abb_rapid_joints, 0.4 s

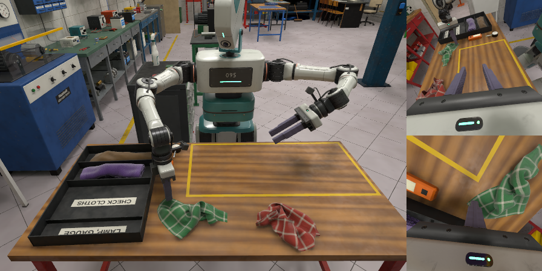R joints 96 27 -110 52 -75 76 -89, 628 -261 845, 5 2 -100, 93 37 5, 0. L joints 98 65 -96 100 -38 60 -71, 469 150 1005, 5 -82 -57, -100 -1 -8, 50. Torso joints 307. Base. Camera 1299 -106 1535, -85 -2 -53, -1 100 -2
T_ROB_R: MoveAbsJ [95.7,26.7,-110.3,51.7,-74.6,76.3,-89.0], vmax, fine, tool0;
T_ROB_R: g_MoveTo 0.0;
T_ROB_L: MoveAbsJ [98.2,65.4,-96.4,100.1,-38.3,59.8,-71.3], vmax, fine, tool0;
T_ROB_L: g_MoveTo 50.4;
Set_torso [307.0];
Set_base [0.0,0.0,0.0];

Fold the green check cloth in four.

T_ROB_R: MoveAbsJ [95.6,25.9,-110.2,50.0,-74.3,77.0,-89.9], vmax, fine, tool0;
T_ROB_R: g_MoveTo 11.0;
T_ROB_L: MoveAbsJ [98.2,65.4,-96.4,100.0,-38.2,59.8,-71.3], vmax, fine, tool0;
